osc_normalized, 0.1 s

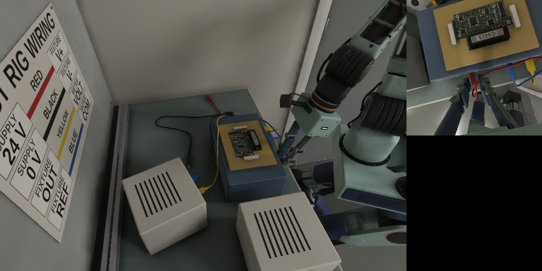R 282 182 909, 26 14 -95, 45 -89 0, 22. Base. Camera 344 666 1447, 24 -66 -71, -95 -30 -4

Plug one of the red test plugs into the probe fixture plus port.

[0.000, 0.000, 0.000, 0.000, 0.000, 0.000, 0.62, 0.000, 0.000, 0.000]
